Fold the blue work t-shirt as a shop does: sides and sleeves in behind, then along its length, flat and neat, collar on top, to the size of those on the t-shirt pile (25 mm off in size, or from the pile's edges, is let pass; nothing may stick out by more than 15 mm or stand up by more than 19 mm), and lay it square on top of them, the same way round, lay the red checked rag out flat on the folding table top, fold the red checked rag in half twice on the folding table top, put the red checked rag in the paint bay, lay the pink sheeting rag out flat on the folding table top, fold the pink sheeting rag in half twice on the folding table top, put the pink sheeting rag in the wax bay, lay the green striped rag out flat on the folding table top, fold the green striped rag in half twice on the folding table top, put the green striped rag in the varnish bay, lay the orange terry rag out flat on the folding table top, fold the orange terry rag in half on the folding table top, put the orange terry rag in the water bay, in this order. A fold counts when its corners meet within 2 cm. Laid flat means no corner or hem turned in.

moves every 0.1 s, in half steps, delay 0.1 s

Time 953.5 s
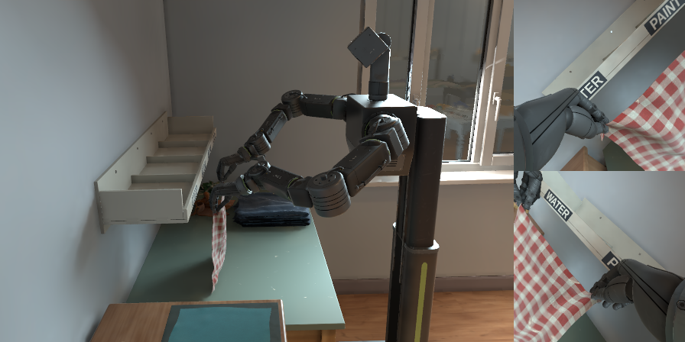C518 R467643656463592485415460465000t514540604i519544606m503539606r490539603l477540592e540584731 L466643589460592507590540484000t512466605i518457606m503460605r490461602l477460592e546605518

R556564498502500496500 L558562498499500497500
R555562499 L560562499500500496500e521522492
R556562498503500495500 L560564499498500495500
R557562500503500495500 L558562498499500493500
R558560498503500495500 L557560500499500493500
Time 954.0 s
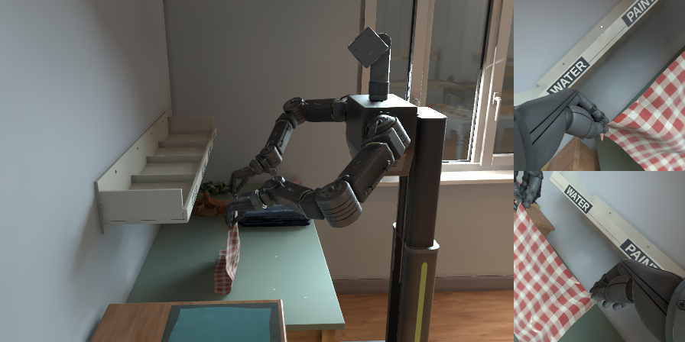C518 R478656656465592486414462465000t514540604i519544606m503539606r490539603l477540592e543592732 L478656588462592506591538484000t512466605i518457606m503460605r490461602l477460592e551610516

R560560499501500494500 L558558498499500493500
R560560499501500494500e511534501 L560558499499500493500
R561560502502500492500e511530501 L563558498499500493500
R561558502503500493500e508528497 L564558501499500493500
R561556502503500493500 L562558500
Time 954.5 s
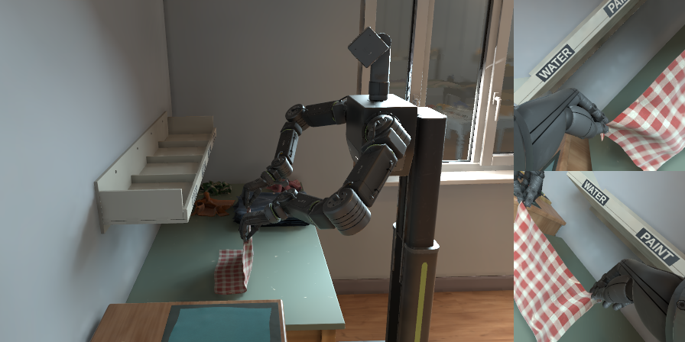C518 R491669656469594487413466465000t514540604i519544606m503539606r490539603l477540592e545599733 L490668588467594506593533484000t512466605i518457606m503460605r490461602l477460592e556616515

R562556500 L561558502498500495500
R563556498503500495500 L559558501498500495500
R562558496503500495500 L561558502499500493500
R562558496503500495500 L561558502499500493500e519522502
R563558498503500495500e509534491 L561558502e518522504
